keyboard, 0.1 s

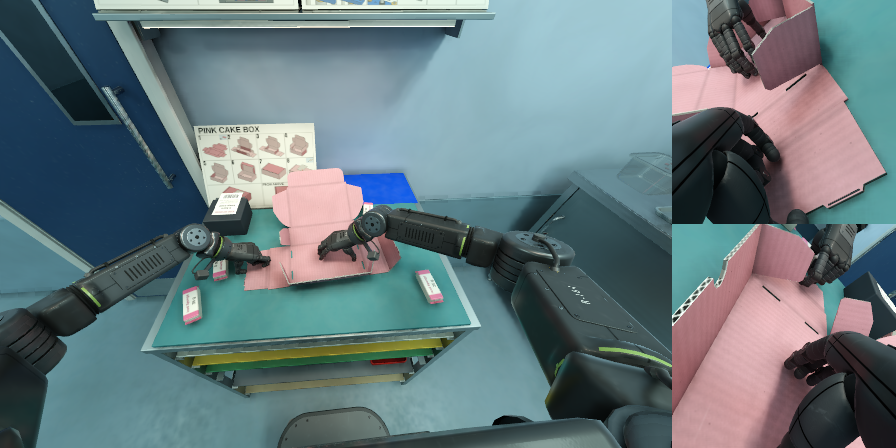R 5 567 403, -2 100 8, -100 -3 8, 81, tips 13 -12 102, 18 89 104, 3 89 105, -11 90 102, -24 88 86. L -239 579 368, 6 100 3, -94 6 -33, 28, tips 13 -10 91, 13 -66 91, 5 -36 62, -8 -34 56, -18 -33 50. Base. Head -5 46. Camera 1451, 0 72 70, 100 0 0

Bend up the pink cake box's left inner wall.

R> x8 L> x15 thumb 1 -1 0
